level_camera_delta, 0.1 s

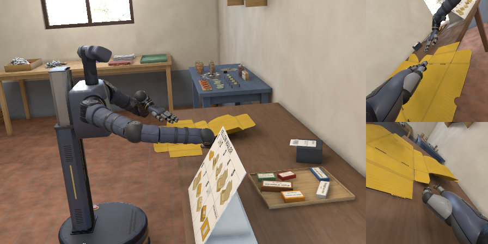R 102 744 1697, 7 98 20, 34 -21 92, 46, tips 53 88 74, 27 143 97, 4 155 101, -17 146 96, -40 123 85. L -163 679 2032, 21 97 -14, -80 26 54, 29, tips 56 -103 75, 26 -141 101, 4 -153 102, -17 -145 98, -39 -121 88. Base. Camera 1517, -2 31 95, 100 6 0

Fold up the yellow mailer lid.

R501501500500500500501t500500500i500500500m500501499r500501499l500500500 L501501500500500500499t499500500i501498497m500500500r500500500l500498497 B525500500
